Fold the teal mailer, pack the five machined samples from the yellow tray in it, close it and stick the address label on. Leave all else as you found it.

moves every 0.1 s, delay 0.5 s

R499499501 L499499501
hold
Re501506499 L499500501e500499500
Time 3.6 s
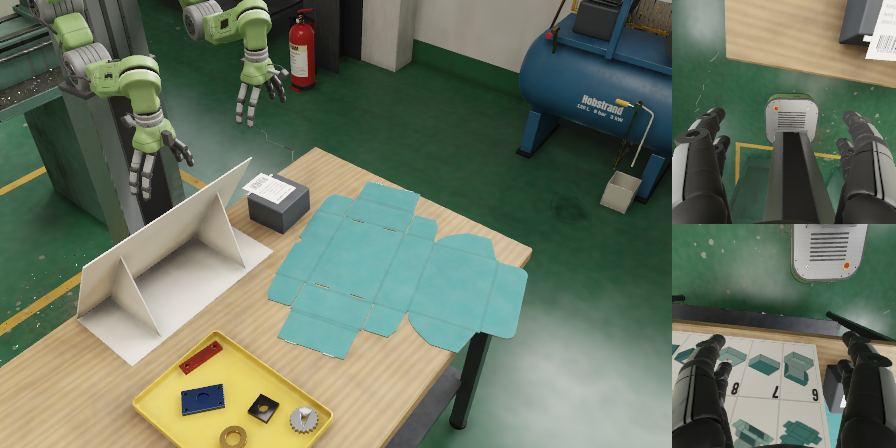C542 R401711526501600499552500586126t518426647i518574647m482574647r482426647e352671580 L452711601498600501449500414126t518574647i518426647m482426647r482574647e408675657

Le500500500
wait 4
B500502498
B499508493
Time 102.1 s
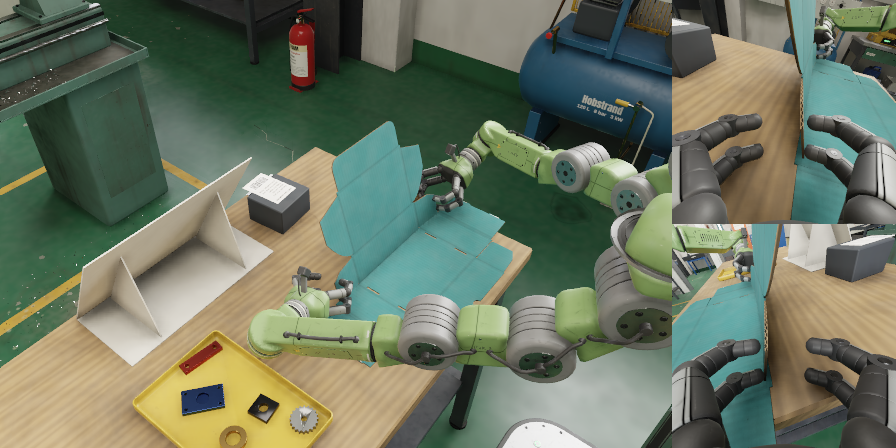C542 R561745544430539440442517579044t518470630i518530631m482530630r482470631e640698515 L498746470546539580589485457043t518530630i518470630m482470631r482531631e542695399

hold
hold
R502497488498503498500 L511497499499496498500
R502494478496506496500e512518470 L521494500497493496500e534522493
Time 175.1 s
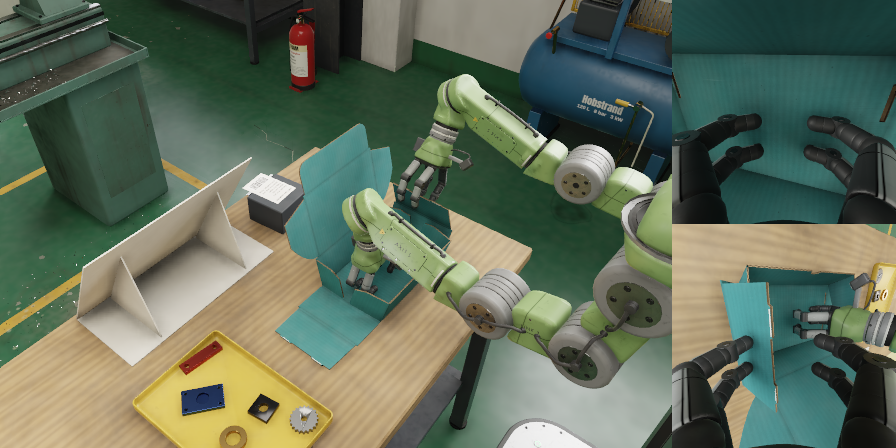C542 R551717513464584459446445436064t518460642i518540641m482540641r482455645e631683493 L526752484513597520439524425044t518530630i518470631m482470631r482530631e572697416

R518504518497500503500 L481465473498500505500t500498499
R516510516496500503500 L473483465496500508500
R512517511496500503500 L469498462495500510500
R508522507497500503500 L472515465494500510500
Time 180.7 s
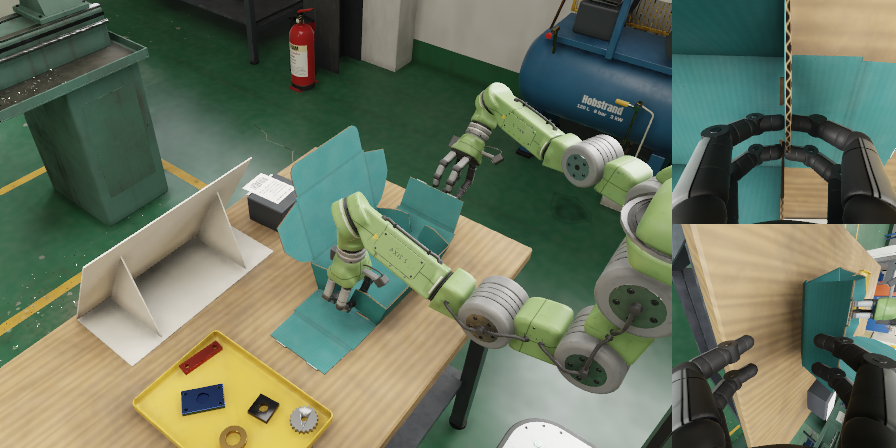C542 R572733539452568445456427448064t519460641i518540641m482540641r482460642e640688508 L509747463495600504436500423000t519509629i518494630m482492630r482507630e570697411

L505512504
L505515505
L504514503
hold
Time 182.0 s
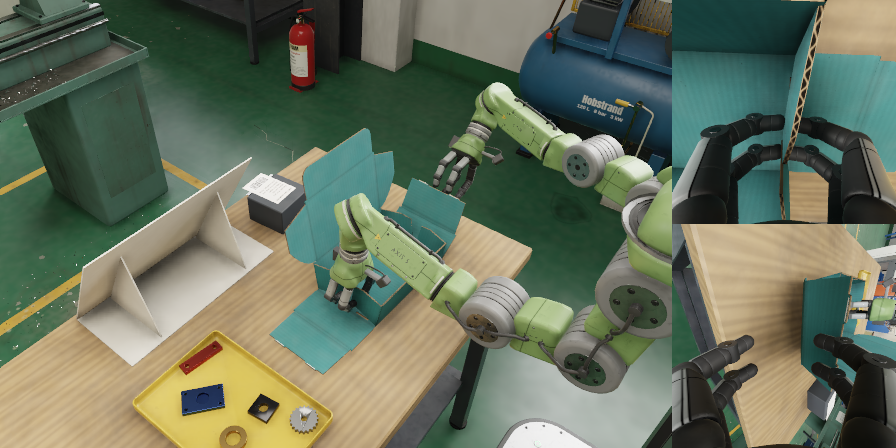C542 R572733539452568445456427448064t519460641i518540641m482540641r482460642e640688508 L510750464495600504435500424000t518509630i518494630m482492631r482507630e570698412

Lt500498499i499505497m499508495r499493496
L501504499i499505498m499507496r499493497
Li499504498r499494497
Lr499494497
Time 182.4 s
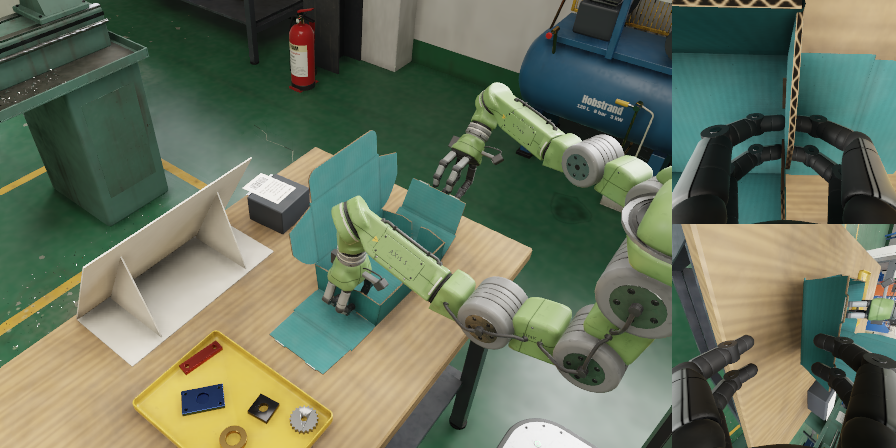C542 R572733539452568445456427448064t519460641i518540641m482540641r482460642e640688508 L509751463495600504435500424000t518509630i518495629m482493630r482507630e570698412

hold
Lm499506497r499494498
R497502493 Lt500498500i499503499m499506497r499494498
R492506486500501500500 Li499503499m499506497r499494498
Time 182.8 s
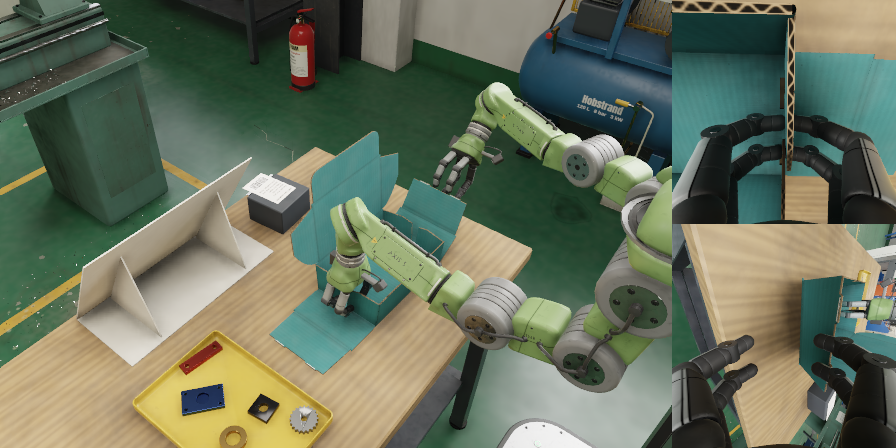C542 R572733539452568445456427448064t519460641i518540641m482540641r482460642e640688508 L509751463495600503435500424000t518510630i518495629m482493630r482507630e570698412

R489508481 Lm499506497
R489507479500501500500 Lt500498499m499506497
R486499477500501500500
R483489474
R477482470501500499500
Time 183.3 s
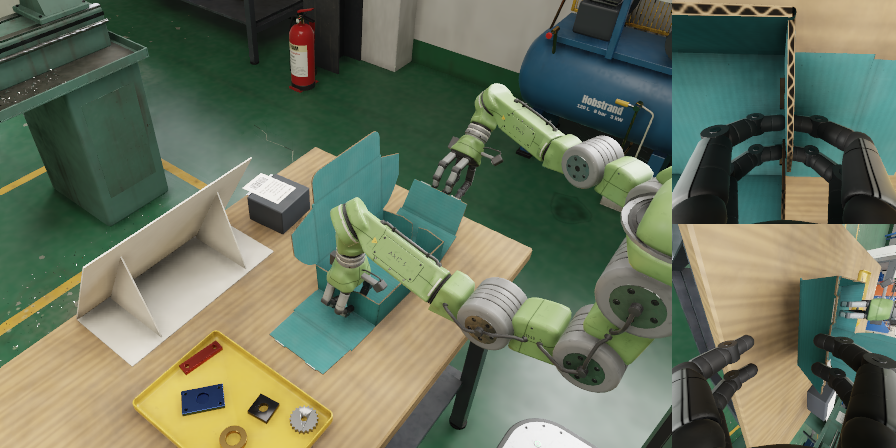C542 R571734536452568445455427448064t519460641i518540641m482540641r482460642e640689506 L509752463495600503435500424000t518510630i518495629m482493630r482507630e570698412

R473482467503500498500
R470486464505501498500
R470491463508502499500e493510477 Le499499501
R472497464511502500500
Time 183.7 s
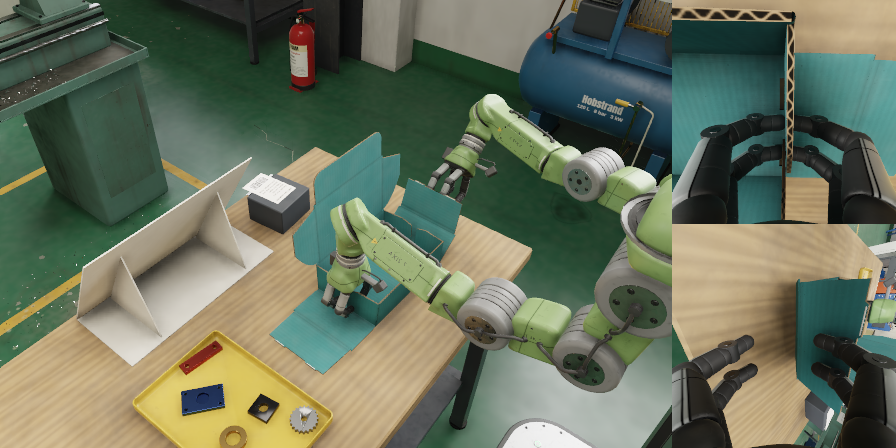C542 R565734527452569446455427449063t519460641i518540641m482540641r482460642e640692500 L509752463495600503435500424000t518510630i518495630m482493630r482507630e570698412

R475502466512502499500i500501500
R482510475513503498500
R490517485514504498500
R495517491516504497500
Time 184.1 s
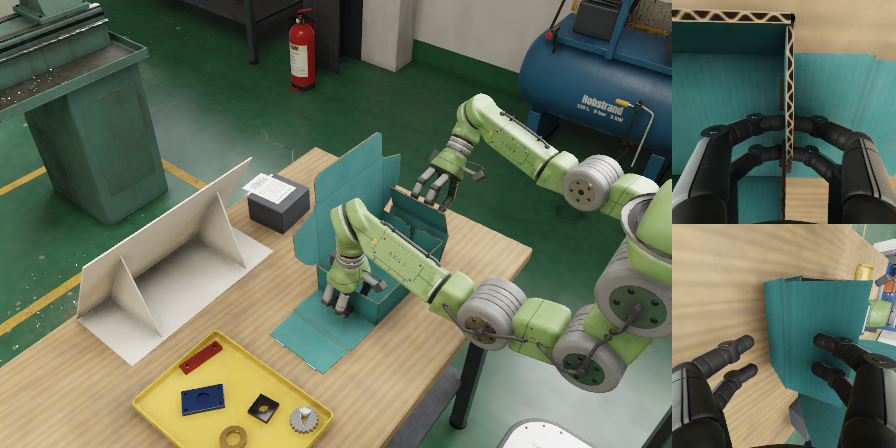C542 R553728514453574452452432444063t519460641i518539641m482540641r482460642e637693491 L509752463495600503435500424000t518510630i518495630m482493630r482507630e570698412

R496512493517503494500i500501501
R497506495512502495500i500501501
R499502498506501497500
Rt499500501
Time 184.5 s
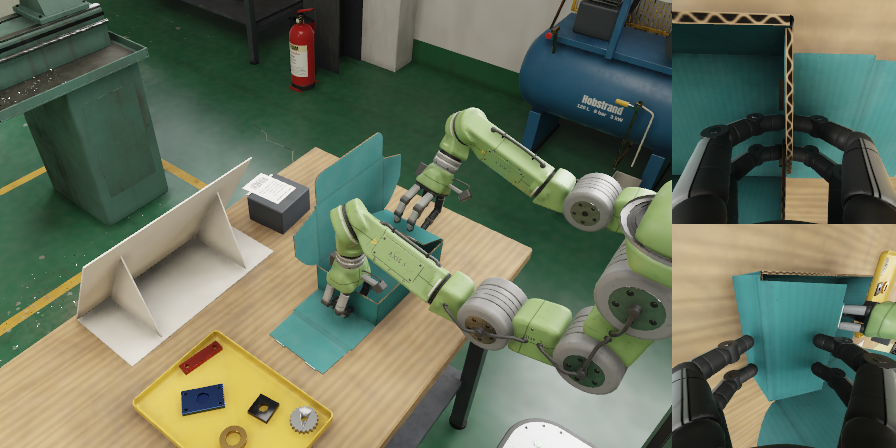C542 R545732504453582468448445435063t519460641i518540641m482540641r482460642e636698482 L509752463495600503435500424000t518510630i518495630m482493630r482507630e570698412

hold
Ri500499500
R501503499504500498500t500501500
R501506499509501495500i500498500
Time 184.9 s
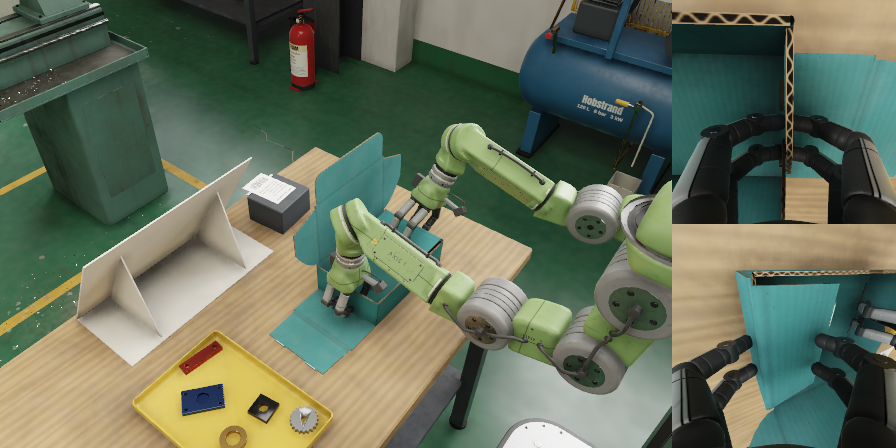C542 R544735502457589484443460428066t519460641i518541642m482540641r482460641e636699478 L509752463495600503435500424000t518510630i518495630m482493630r482507630e570698412

R501505499511501493500
R501501499511501493500
R500498498511502493500i500498500
R500499497510502493500
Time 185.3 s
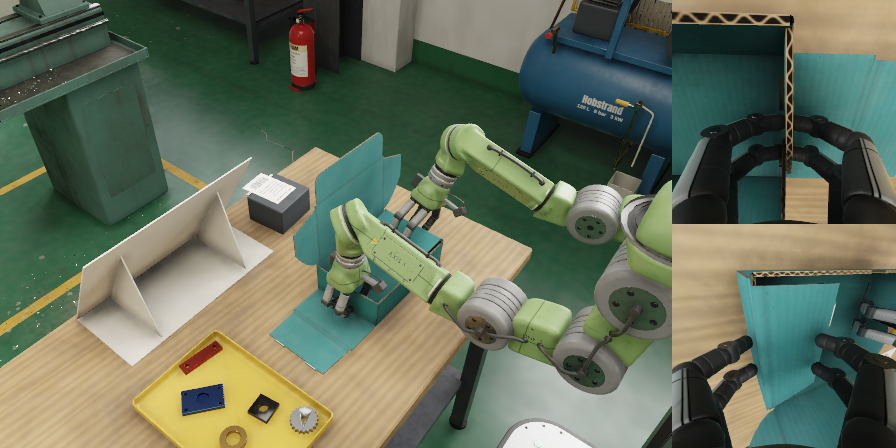C542 R544736502458590485443462428066t518459642i518542642m482540641r482460641e635699477 L509752463495600503435500424000t518510630i518495630m482493630r482507630e570698412

R504504499509502493500
R509510501508501493500 Li499503499m499506498r499494497
R508509502506501495500
R504504501
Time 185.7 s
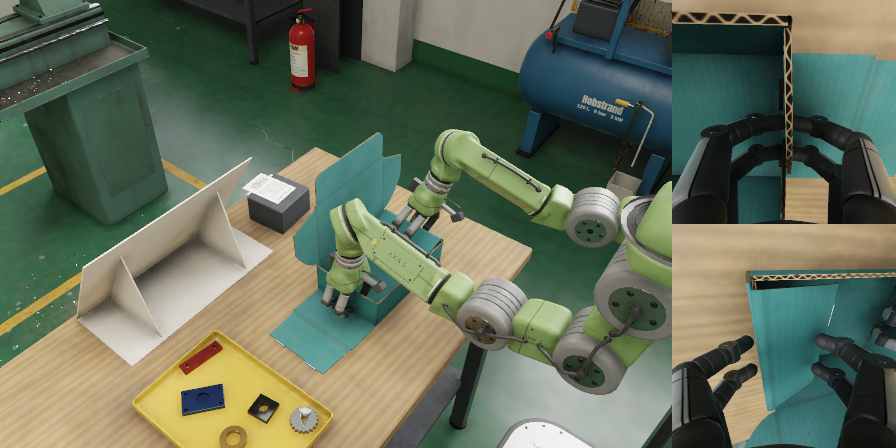C542 R544737502467594500438479424065t518460642i518541641m482540641r482460641e633699474 L509752462495600503435500424000t518510630i518495630m482493630r482507630e570698412

Ri500498500
hold
Rt500501498m500499498r500501498 Li499503499m499506497r499494497
R503506497500499500500t500505493i500499500m500495493r500505493
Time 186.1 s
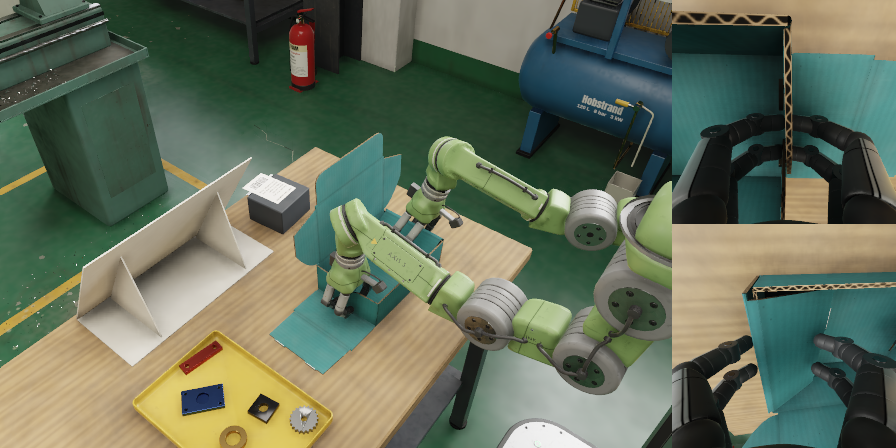C542 R547740502476596511436493424065t518460642i518541641m482540641r482460641e632699472 L509752462496600503435500424000t518510630i518495630m482493630r482507630e570698412

R506512494499499501500
R507516496497499502500m500496493r500504493
R507515502496499504500t500501498i500499500m500496495r500504495
R505512505497499503500m500495496r500505496 Li499503498m499506497r499494497
R505510505t500502497m500495498r500505498 Li499503498m499506497r499494497
R505506504503501498500t500503496 Li499503498m499506497r499494497
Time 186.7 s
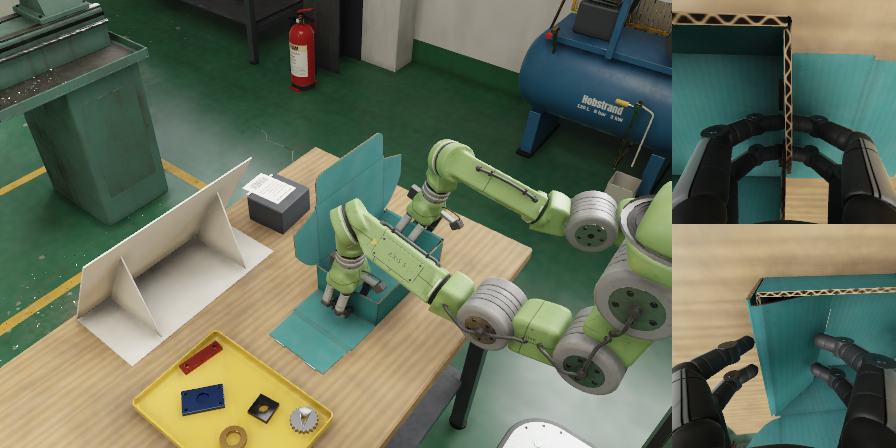C542 R547741502476596511436493424061t518464637i518541641m482536637r482464637e633700471 L509752462496600503435500424000t518510630i518495630m482493630r482507630e570698412

R507504503506501495500t500503497m500499500r500505500 Li499503499m499506497r499494497
R505502501506501495500t500503499r500505500 Li499503499m499506497r499494497
Rr500505500 Li499503499m499506497r499494498
Rt500502500m500499500r500505500 Li499503499m499506497r499494498
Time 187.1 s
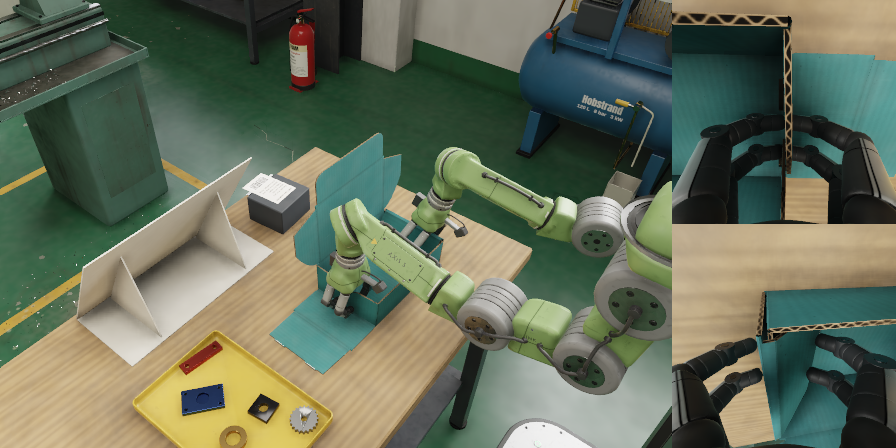C542 R549747502472596506437487424060t518465634i518541641m482531631r482469631e637703472 L509752463496600503435500424000t518510630i518495630m482493630r482507630e570698412

Rt500502500r500505500 Li499503499m499506497r499494497
Rr500505500 Li499503499m499506497r499494497
Rt500504500m500499500r500505500 Li499503499m499506497r499494497
R501500500t500507500r500505500 Li499503499m499506497r499494497
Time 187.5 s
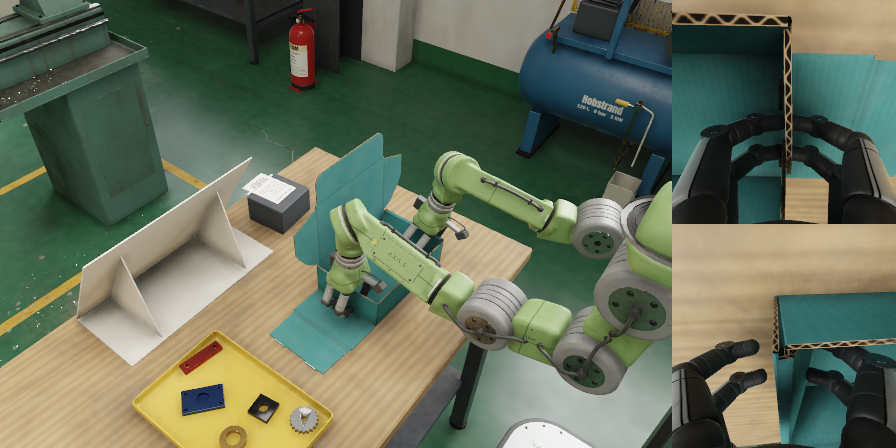C542 R551748503477596513435495424055t518469630i518540641m482531631r482475630e636703471 L509752462496600504435500424000t518510630i518495630m482493630r482507630e570698412

Rr500505500 Li499503499m499506497r499494497
Rr500505500 Li499503499m499506497r499494497
Rr500505500 Li499503499m499506497r499494497
Rr500505500 Li499503499m499506497r499494497
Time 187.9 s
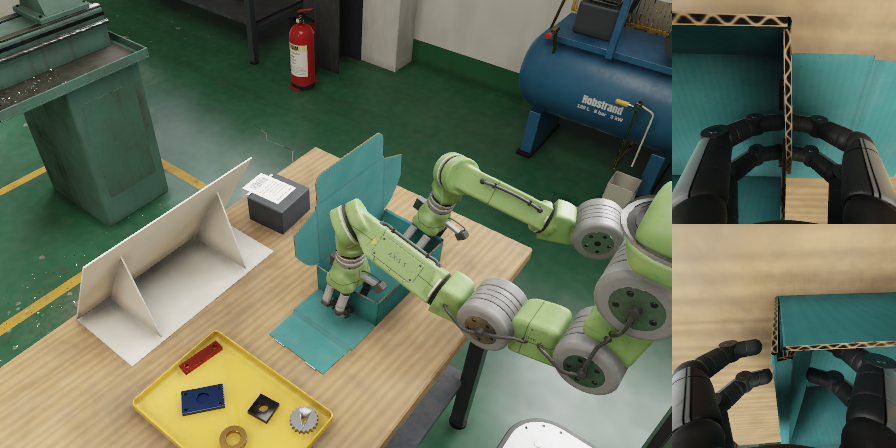C542 R551748503477596513435495424053t518472630i518540641m482531631r482481630e636703471 L509752462496600503435500424000t518510630i518495630m482493630r482507630e570698412

Rt500496500i500498500r500501500 Li499503499m499506497r499494497
Rt500500498i500489498m500492497r500506496 Li499503499m499506497r499494497
Rt500506496i500477495m500483494r500513491 Li499503498m499506497r499494497
Rt500513494i500467489m500476489r500520486 Li499503498m499506497r499494497
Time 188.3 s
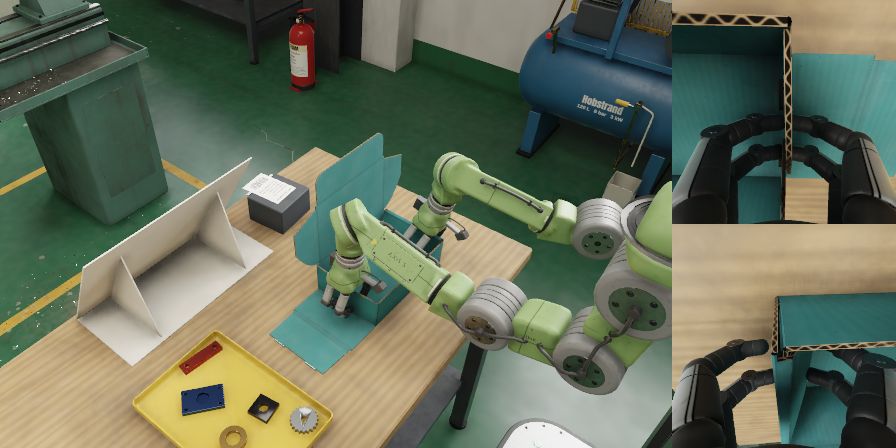C542 R551748503477596513435495424046t518478630i518540641m482531631r482486631e636703471 L509752462496600503435500424000t518510630i518495630m482493630r482507630e570698412

Ri500473490r500520487 Li499503499m499506497r499494497
Ri500477491r500520487 Li499503499m499506497r499494497
Rt500501500i500483493m500486493r500519488 Li499503499m499506497r499494497
Rt500504500i500489492m500486495r500519490 L501501500i498503499m498506497r498494497
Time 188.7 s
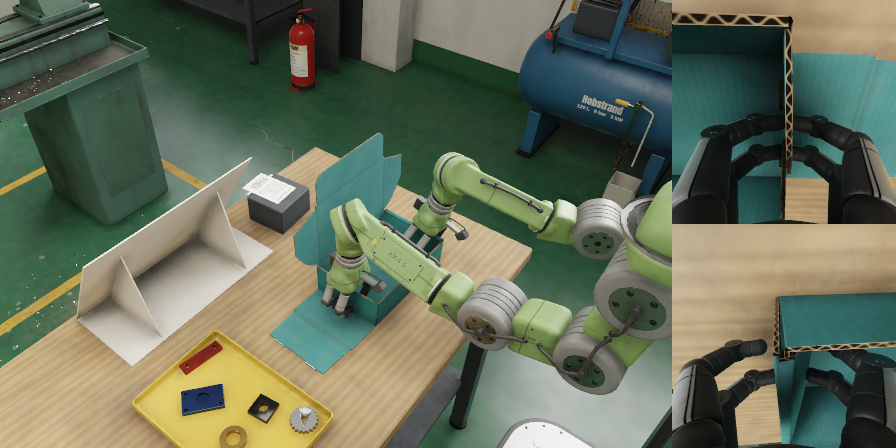C542 R551749503477597513435495424037t518479629i518532640m482526629r482489629e636703471 L509752463496600503435500424000t518510630i518495630m482493630r482507630e570698412

Rt500509499i500489483m500483494r500523489 Li498503499m498506497r498494497
Li498503499m498506497r498494497
Ri500489486m500483491r500524486 Li498503499m498506497r498494497
Ri500490491m500482489r500523484 Li498503499m498506497r498494497
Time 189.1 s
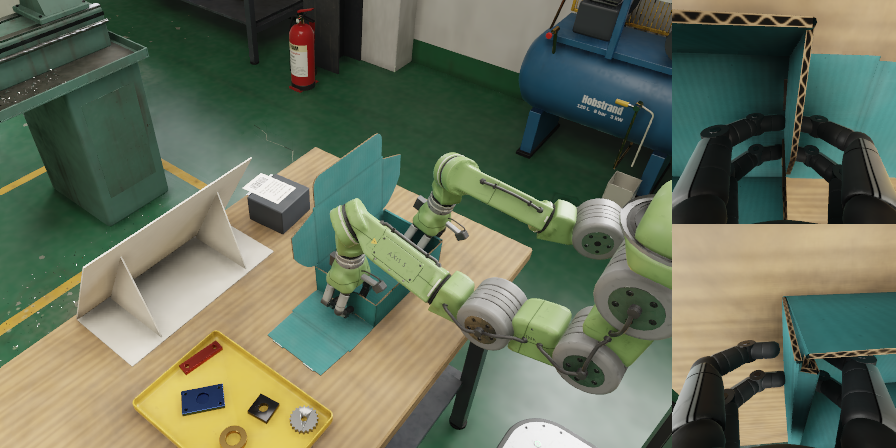C542 R551749503477596513435495424010t518489624i518515635m482516625r482494626e636703471 L509752463496600503435500424000t518510630i518495630m482493630r482508630e570698412

Ri500490493m500481489 Li498503499m498506497r498494497
Li498503499m498506497r498494497
Rt500503497 Li498503499m498506497r498494497
Rm500481488r500523483 Li498503499m498506497r498494497
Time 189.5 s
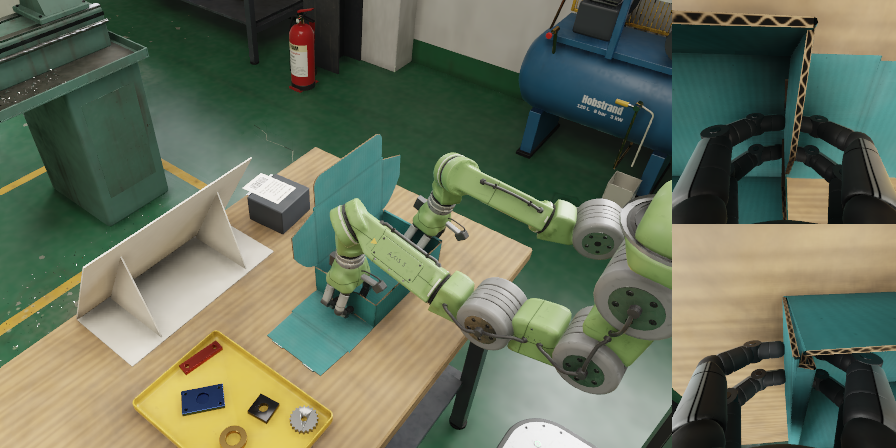C542 R551749503477596514435495424005t518495625i518516629m482516628r482495629e636703471 L509752463496600503435500424000t518510630i518495630m482493631r482508630e570698412

Ri500490494 Li498503499m498506497r498494497
Li498503499m498506497r498494497
Li498503499m498506497r498494497
Ri500491494 Li498503499m498506497r498494497
Ri500491495r500523482 Li499502499m499504498r499496498
Lt500499500i500501500m500501500r500499500
Lt500501500i500499500m500499500r500501500
Rm500480487 Lt500502500
Ri500491496 Lt500502500i500498500m500498500r500502500
Rr500524482 Lt500503500i500497500m500497500r500503500
Ri500492496r500524481 Lt500506500i500491500m500492500r500508500
Rt500504497 Lt500507500i500490500m500491500r500508500
Ri500492497
Lm500497500
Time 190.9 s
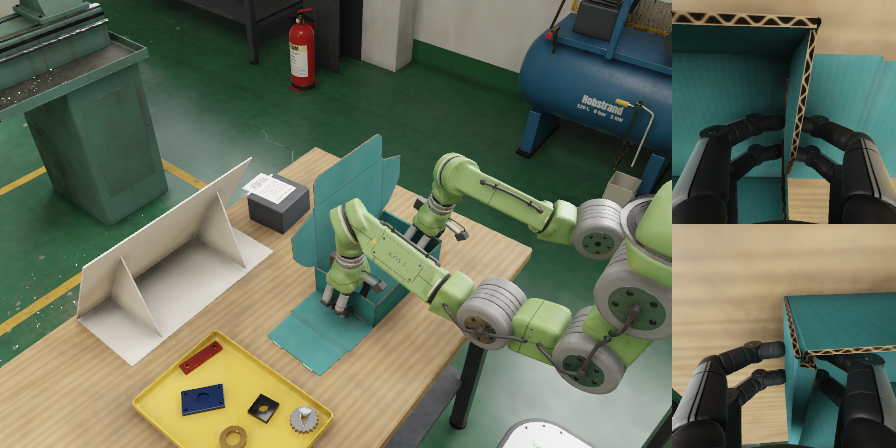C542 R551749503477596514435495424005t518495625i518516629m482516628r482495629e636703471 L509752463496600503435500424002t518512630i518494630m482492631r482509631e570698412

Ri500493497m500480486 Li500498501
hold
L501495500
Ri500493497r500524480e499499501 L500478499e497495502
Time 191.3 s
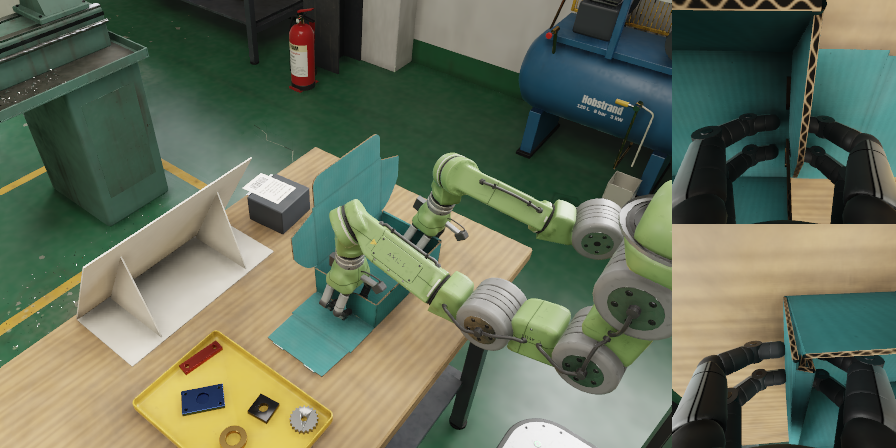C542 R551749503478597513435495424005t518495625i518516629m482517628r482496629e636703471 L509752463496600503435500424017t518518631i518485630m482484631r482516631e570698412

Ri500493498 L499460498
Rm500479486 L498448498
L500450498t500499500
L500468499500500500500t500498500
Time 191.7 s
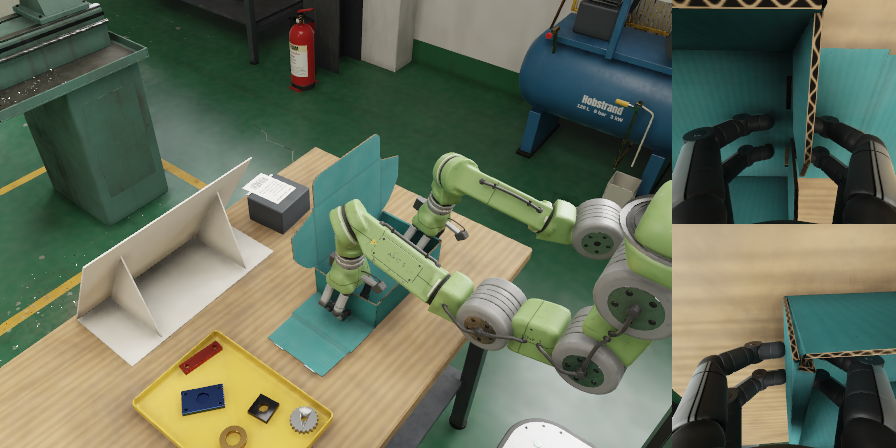C542 R551749503478597513435495424005t518495625i518517629m482517628r482496629e636703471 L509752463496600503435500424021t518520631i518482631m482482631r482518631e570698412

L501488499
Rm500479485
Rt501504496r500524479
hold
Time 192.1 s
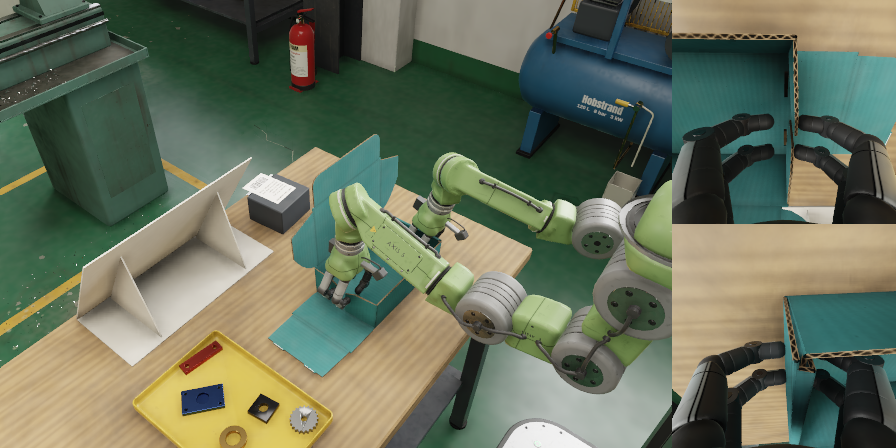C542 R551749503478597513435495424005t518495625i518517630m482517628r482496629e636703471 L508737462495600504435500424021t518520631i518482631m482482631r482518631e569691412

L503496503502500499500t500497500i500504500m500504500r500496500
L509487517508500494500t500495500i500505500m500505500r500495500
Rt499504497 L516479531513500489500i500505500m500505500r500495500
L521480539514500487500t500497500i500505500m500505500r500495500
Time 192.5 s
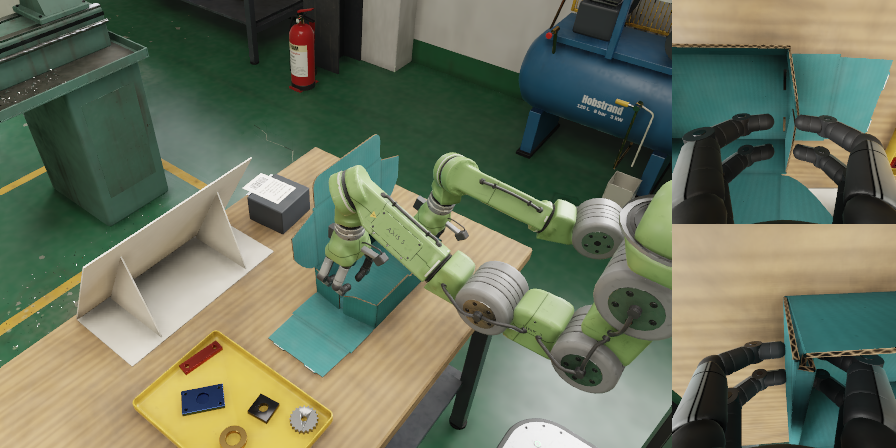C542 R551749503478597513435495424005t518495625i518517630m482517628r482496629e636703471 L508732462495600504435500424020t518518631i518482631m482482631r482518631e568689413

Rm500479484 L524485541513501489500t500497500i500505500m500505500r500495500
Rr500524478 L526492543511501491500t500497500i500505500m500505500r500495500
L528495545510500492500t500496500i500505500m500505500r500495500
L530499544509500492500t500496500i500505500m500505500r500495500
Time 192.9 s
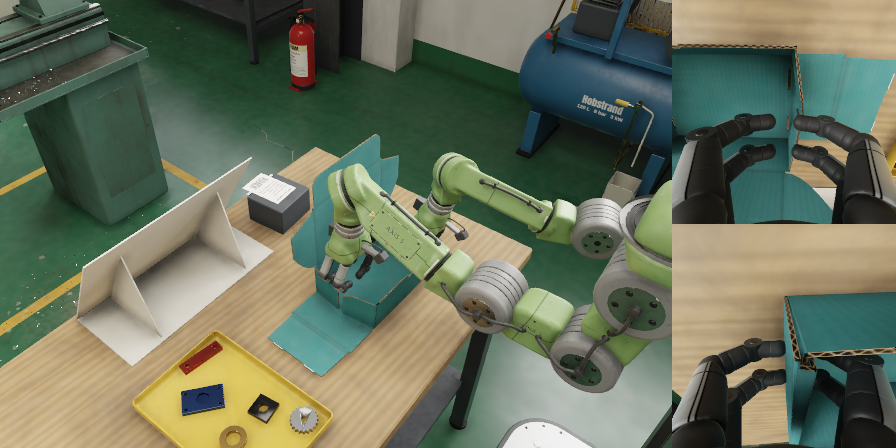C542 R551749503478597513435495424006t519495624i518517630m482517628r482496629e636703471 L510728467501599511435509425012t518514630i518486631m482486631r482515631e567685414

L532501544508500493500t500496500r500496500
L532504544507500495500t500496500
L531508542506500496500t500498498i500504497m500505497r500495497
L527520536t500493495i500512492m500513492r500488492
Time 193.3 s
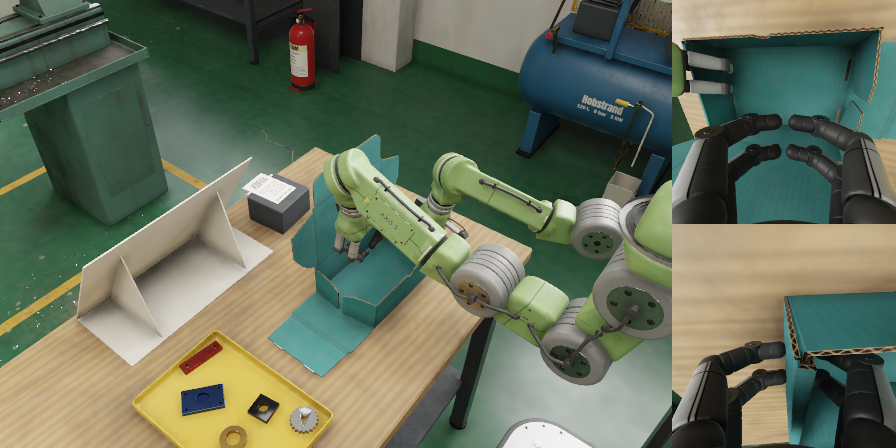C542 R551749503478597513435495424006t518495624i518517630m482517628r482496629e636703471 L520723484515595527437530428003t518511631i518491631m482491631r482509631e566681418

L522527528502500499500t500489491i500520486m500520486r500480486
L513521515t500486490i500523483m500523482r500477482
Rr500524477
hold
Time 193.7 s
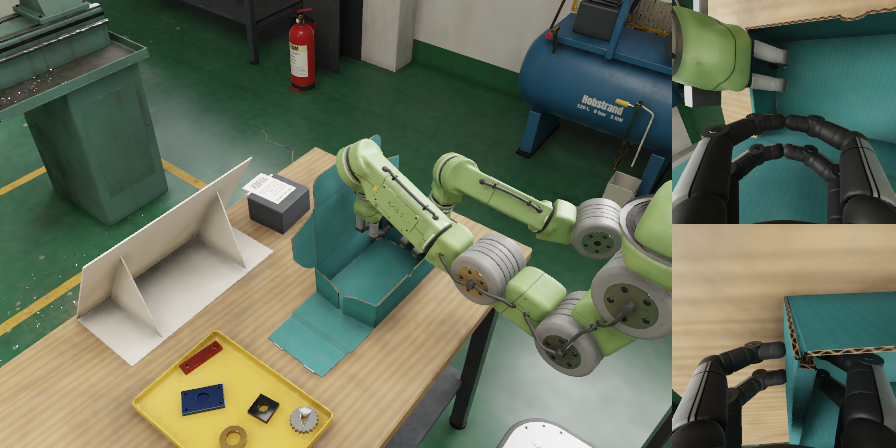C542 R551749503478597513435495424006t518495624i518517630m482517628r482496629e636703471 L532724503524590536440542432000t518507631i518494632m482493632r482507632e568682425

hold
Rm500478484 L500501502t500486489
Ri500493498 L499503504
L499505504
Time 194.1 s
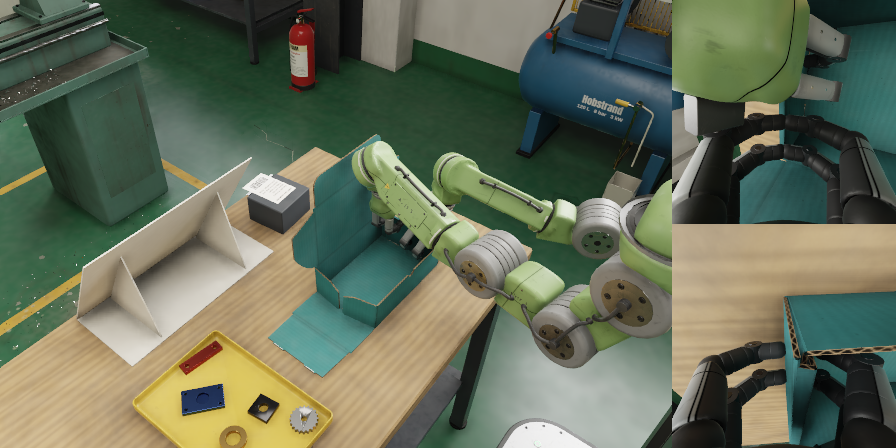C542 R551749503478597513435495424006t518495624i518517630m482517628r482496629e636703471 L540732513525589537441545433000t518506630i518496631m482495630r482505630e570686428

L501508501
L501508499
L501509498
L501510498
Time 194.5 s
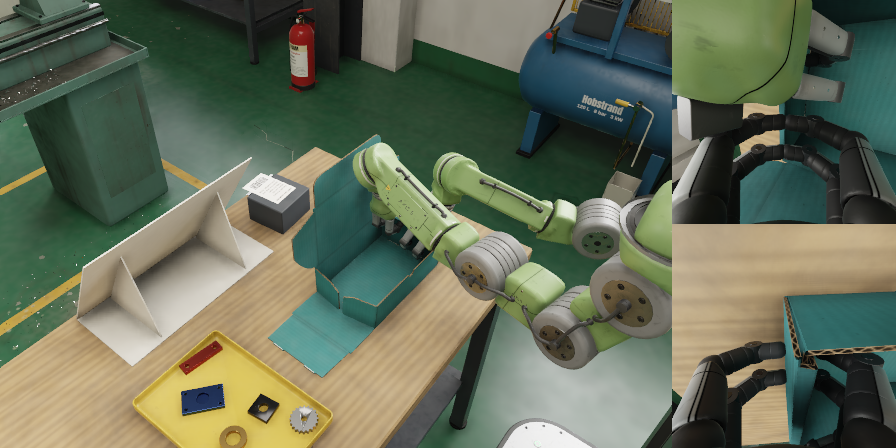C542 R551748503478597513435495424005t518495624i518517630m482517628r482496629e636703471 L539732513525589538441545433000t518506630i518496631m482495630r482505631e570685429

Ri500493497m500478483 L501512498500500500500t500487491
Lr500477483
Li500522485
hold
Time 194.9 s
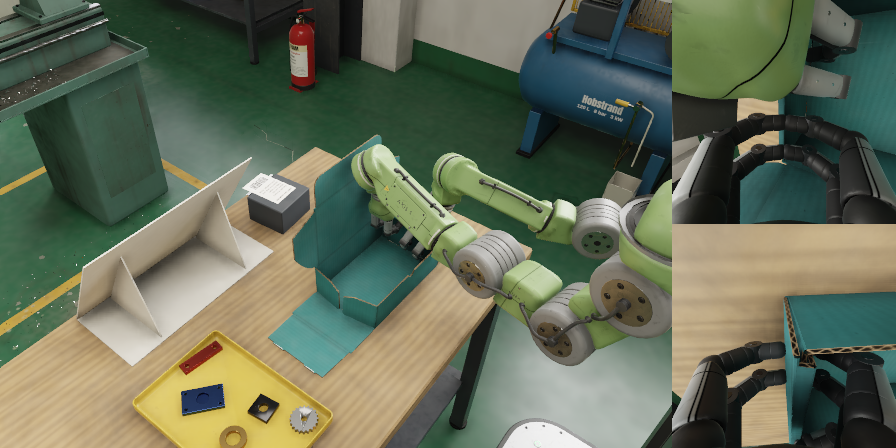C542 R551749503478597513435495424006t518495624i518517630m482517628r482496629e636703471 L539734514525589538441545433000t518506629i518496629m482495630r482505631e570686429

Rr500525477
Rt500502498i500495498m500483488r500520483
Rt500501499i500498499m500493496r500508495 L501512498
Rt500499500i500501500m500500501r500500501
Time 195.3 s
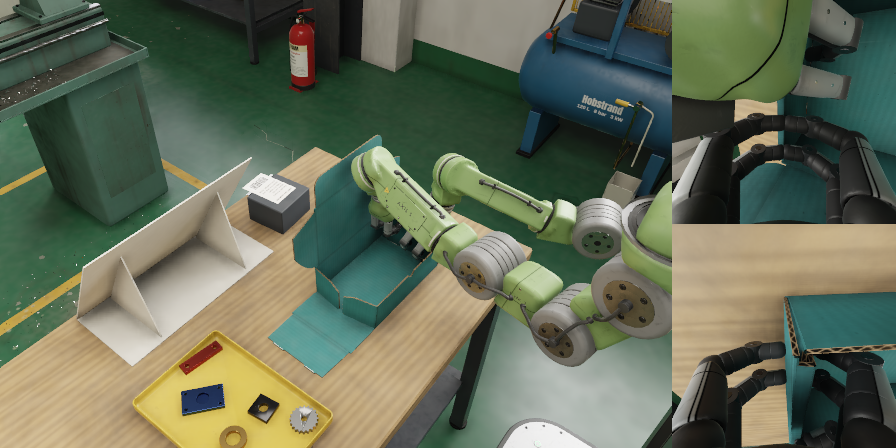C542 R551749503478597513435496424006t518495624i518517630m482517628r482496629e636703471 L539734514525588539441546434000t518505629i518496629m482495630r482505630e570686429

Ri500501500m500501500r500499500 L502513498
Rt500498500i500502500m500502500r500498500
Rt500498500r500498499
Rt500498500
Ri500499499
Rt500497502i500498500m500499500r500496500
Rt500495504i500497500m500498501r500491501
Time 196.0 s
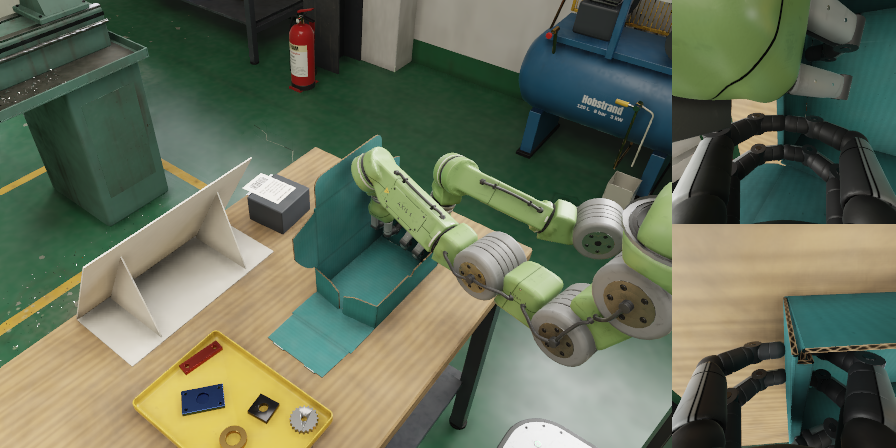C542 R551748503477597513435495424008t518494625i518518631m482519629r482495630e636703471 L539735514525588539441546434000t518505629i518496629m482495630r482505630e569687429

Rt500494504i500497500m500497501
R500501501m500497501
R500501502
Rm500498500
Ri500498500m500498500
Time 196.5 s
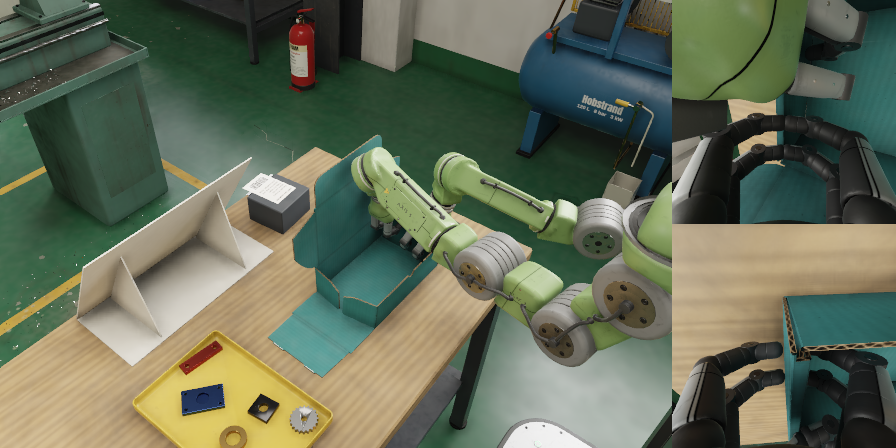C542 R551748503477596513435495424012t518491626i518518630m482519629r482491629e636703471 L539735514525588539441546434000t518505629i518496629m482495630r482505630e569687429

Rm500497500
hold
Rt501496501i500502500m500502500r500496500 L502504498t500490493i500518488m500519486r500481486
Rt501495501i500503499 L501491498t500503500i500502497m500502495r500497495
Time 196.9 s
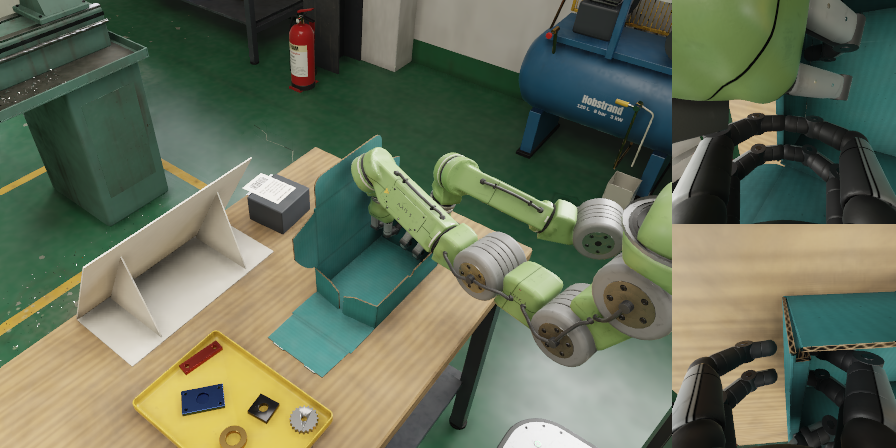C542 R551748503477596513436495424015t518485629i518517631m482517631r482484630e636703471 L539735514525588539441546434000t518505629i518496629m482495630r482505630e569687429

R502500503m500503499 L498478495t500518502i500482501m500482500r500517500
R505498504t500498501i500502500 L491468488t500521501i500476502m500479501r500521501
R509497507e501499501 L484470475499500502500t500519501i500477502m500478502r500522502e493492492
R513498510e505502503 L478476465496500504500e491492490
R513500512 L474484458493500505500i500494500e492492487
R512500513 L473492453492500506500e494496485
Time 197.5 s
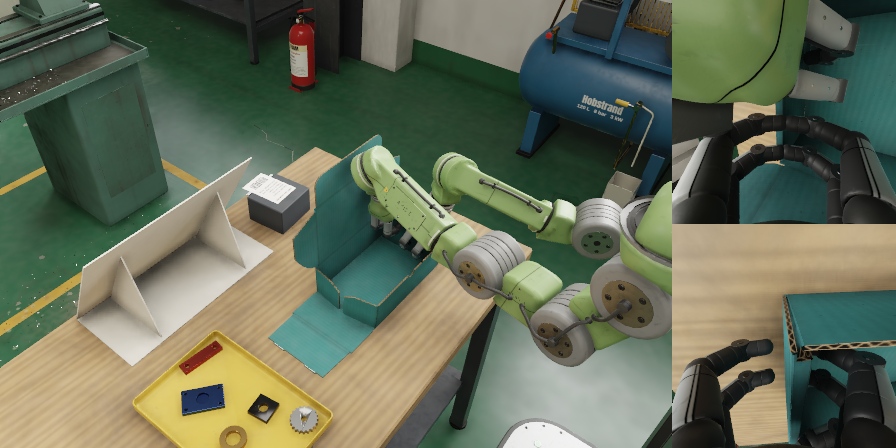C542 R551749504477597513435495424022t519481630i518519630m482519631r482481630e636703471 L538731514525589538441546433002t518511629i518493628m482492628r482508629e569685429

R508491509499500499500m500499500 L474495449493500505500
R503477501498500498500 L474495448494500503500
R500464496497500497500 L473493448495500500500
R499460494497500496500 L472494448496501499500
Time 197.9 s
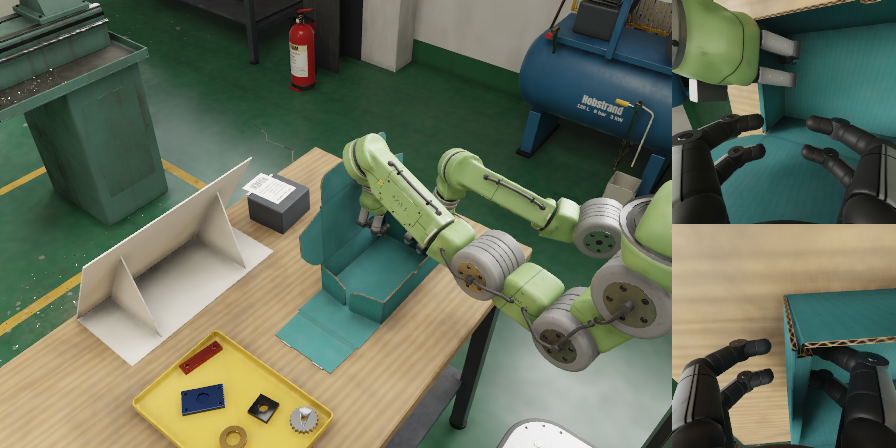C542 R555748508477596513436495424024t519480631i518520631m482521630r482480630e639704472 L530721501521592534439540431043t518530630i518471630m482471631r482529631e567682424

R496461492496500496500 L471496449497501500500
R489465488494499496500 L468499450
R482475484492499498500 L466502452498500500500
R475488480491500499500 L464506454
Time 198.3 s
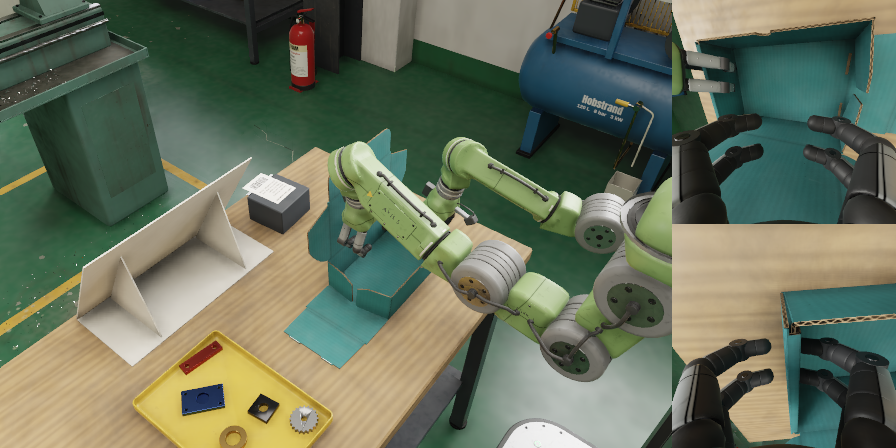C542 R557740510479597511435494424024t519480631i518520631m482520630r482480630e637699473 L519719480517595527438532428044t518530630i518470630m482470631r482530631e565680416

R474504481492500500500 L464512457
R478519486493500500500 L465518458
R484531492494500499500 L470528464
R488538495495499499500 L478541473
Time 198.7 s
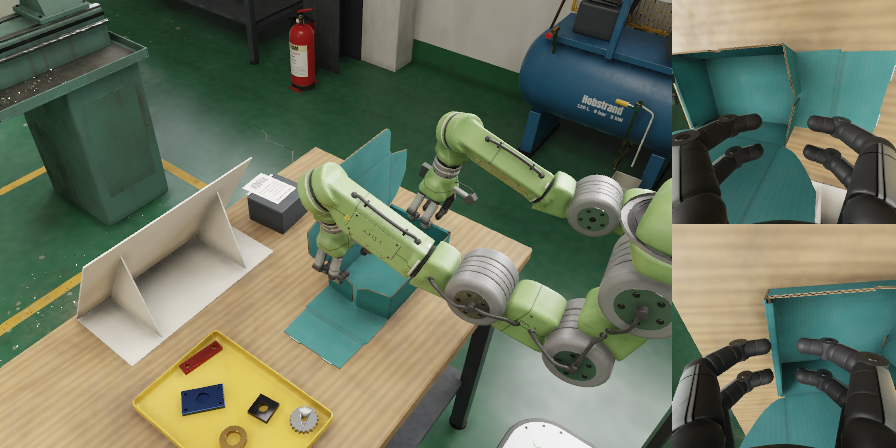C542 R553727505484599503436492424024t519480631i518520631m482520630r482480630e630689476 L506719460517595525437530428044t518530630i518470630m482470631r482530631e560678408

R492541498496499499500 L487552483
R496541501497500499500 L493557491
R498531502 L497545496
R501517502500500500500e499505501 L500523499e500517500
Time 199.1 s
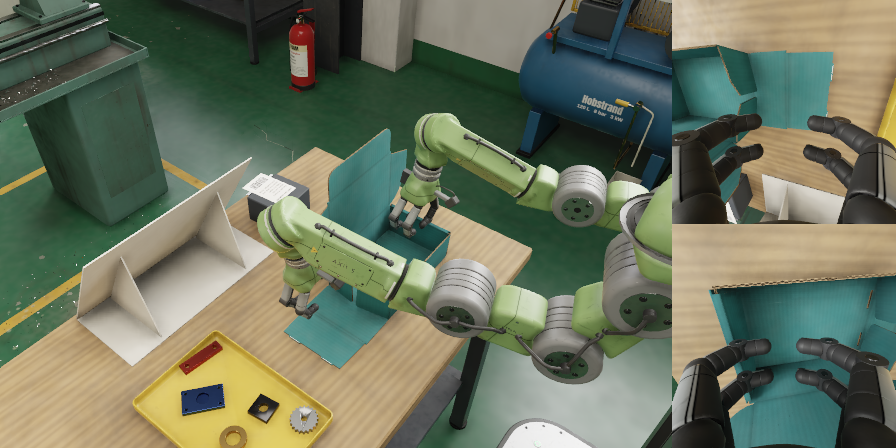C542 R543733499485599493435485425024t519480631i518520631m482520630r482480630e623687477 L491726443518595524438530428044t518530630i518470630m482470630r482530631e551679402

R502504501
hold
hold
hold
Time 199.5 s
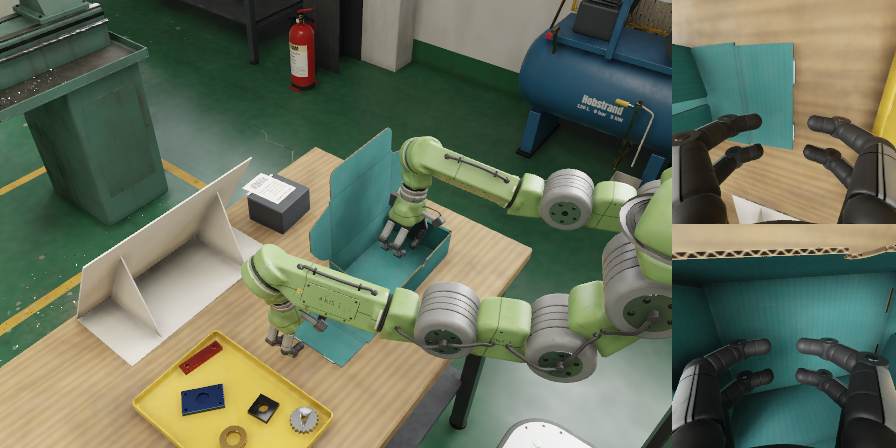C542 R540748498488599488435483426024t519480631i518520631m482520630r482480630e619691479 L487748438519595524438530428044t518530630i518470631m482470630r482530631e548690400

L501500501
L502500502
R502499500
L502499501
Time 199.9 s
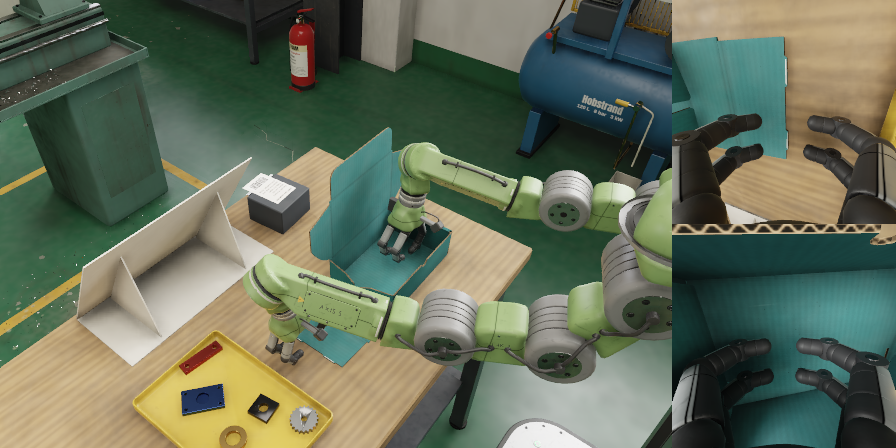C542 R540749498488599488436483425024t519480631i518520631m482520630r482480630e619691479 L487749438517596524437529428044t518530630i518470630m482470630r482530631e548692400

hold
hold
R503506500500497500500e499509501 L512502497500497500500e499498501
R505513500500495500500e499508501 L521505495500495500500e520514495
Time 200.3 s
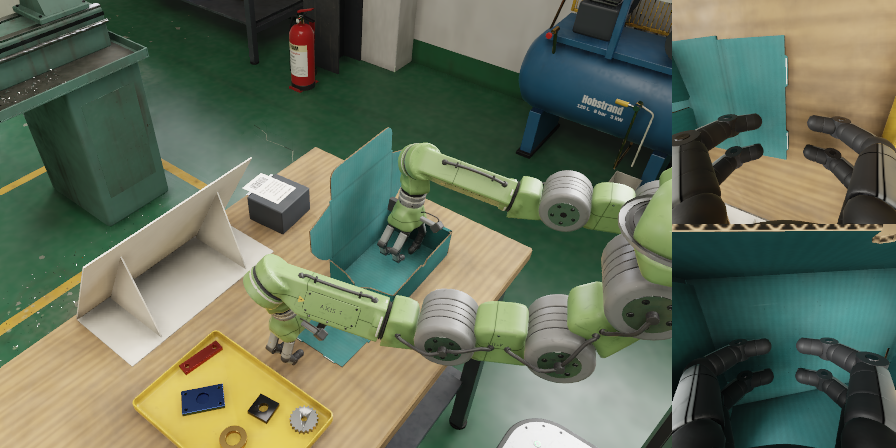C542 R540749499488599488435483425024t519480631i518520631m482520630r482480630e619691479 L487749438517596524438529428044t518530630i518470630m482470630r482530631e548692400

R505514500 L520506497e519518496
R504510500 L513505502
R502507500 L507503506
R502507500499500500500 L507503508
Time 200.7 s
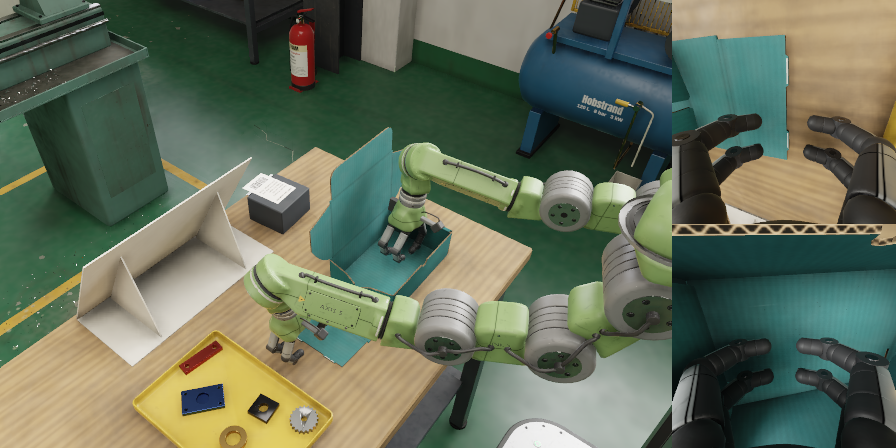C542 R540750498488599488437483425024t519480631i518520631m482520630r482480630e619693479 L488750438517595524439530427044t518530630i518470630m482470630r482530631e550692400

Rt500498502r500498502 L506501509
L506500509501499499500
L505497506505499496500
Rt500497503r500497502 L503493503509500493500t501499500
